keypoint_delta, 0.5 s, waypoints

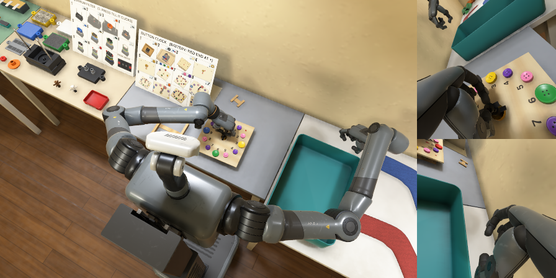R 542 1135 535, 0 100 -1, -42 1 91, 18, tips 17 22 108, 26 70 109, 6 44 75, -13 40 66. L 34 1208 632, 0 100 0, -97 0 24, 3, tips 16 -30 107, 25 -55 107, 6 -44 67, -13 -41 60. Base. Camera 1283, -3 89 45, 100 4 0

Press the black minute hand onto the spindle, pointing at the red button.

R501501500501499496498500504t500500500i500500500m500500500r500500499 L502508498503499498495499500t502494498i500503499m500500500r500500500 B500500500
